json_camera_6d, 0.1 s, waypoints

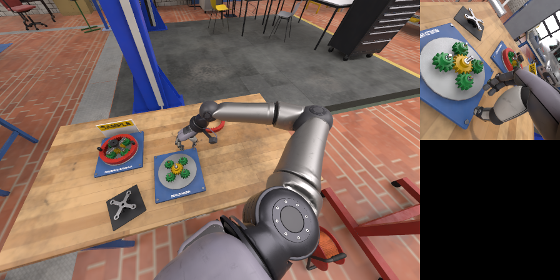R -93 27 603, 1 57 82, -99 13 -9, 32, tips 12 17 104, 20 61 106, 5 62 106, -8 35 49. Base. Head -35 54. Camera 589, 0 -59 -81
{"arm": {"position": [-0.093, 0.027, 0.603], "rotation": [0.160, 0.812, -0.562, -0.987, 0.134, -0.086], "gripper": 0.032, "thumb": [0.012, 0.017, 0.104], "index": [0.020, 0.061, 0.106], "middle": [0.005, 0.062, 0.106], "ring": [-0.008, 0.035, 0.049]}, "base": [0.000, 0.000, 0.000], "head": [-0.611, 0.944]}

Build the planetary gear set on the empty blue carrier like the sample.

{"arm": {"position": [-0.044, -0.047, 0.653], "rotation": [-0.433, 0.757, -0.490, -0.900, -0.329, 0.286], "gripper": 0.053, "thumb": [0.012, 0.008, 0.104], "index": [0.019, 0.072, 0.105], "middle": [0.005, 0.073, 0.105], "ring": [-0.008, 0.034, 0.055]}, "base": [0.000, 0.001, 0.001], "head": [-0.605, 0.941]}
